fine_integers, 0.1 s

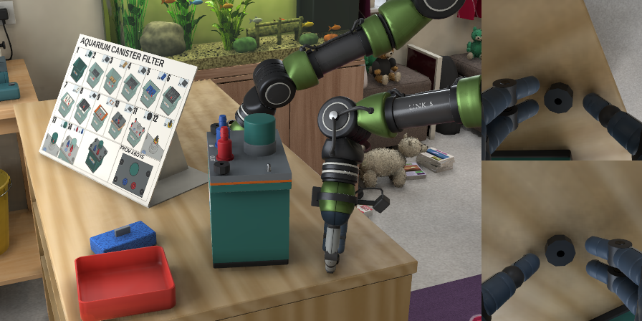R 648 -200 20, -10 9 -99, -94 32 12, 40, tips 0 -28 145, 12 29 147, -12 29 146. L 515 59 20, 2 -13 -99, 20 97 -12, 38, tips 0 28 145, 12 -28 147, -12 -28 147. Base. Camera 666 1128 672, 0 -92 -40, -100 0 -2
64803,-19960,2028,18017,-25291,-2063,4010,0,-2832,14495,1151,2885,14669,-1152,2892,14633,51456,5854,1989,3120,30856,-2003,3827,0,2764,14481,1151,-2776,14663,-1152,-2771,14689,0,0,0

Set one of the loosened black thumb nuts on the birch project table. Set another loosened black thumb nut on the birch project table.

65012,-19978,2155,18019,-25333,-2020,4001,0,-2944,14508,1152,2911,14658,-1152,2848,14636,51468,5893,1877,3119,30863,-2004,4025,0,2945,14564,1151,-2817,14625,-1151,-2826,14650,16,-3,0
